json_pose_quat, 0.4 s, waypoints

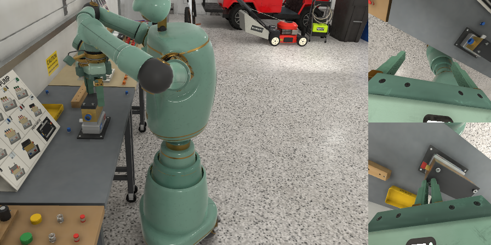R 395 -42 1009, -1 -1 -100, -50 87 0, 9. L 350 271 1122, 0 0 -100, 5 -100 0, 110. Base. Camera 331 1276 1567, -24 -84 -49, -97 25 4
{"right": {"position": [0.395, -0.042, 1.009], "rotation": [0.008, 0.259, -0.966, 0.004], "gripper": 0.009}, "left": {"position": [0.350, 0.271, 1.122], "rotation": [0.001, 1.000, 0.027, 0.001], "gripper": 0.110}, "base": [0.000, 0.000, 0.000]}

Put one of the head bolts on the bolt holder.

{"right": {"position": [0.395, -0.041, 1.014], "rotation": [0.009, 0.259, -0.966, 0.004], "gripper": 0.007}}
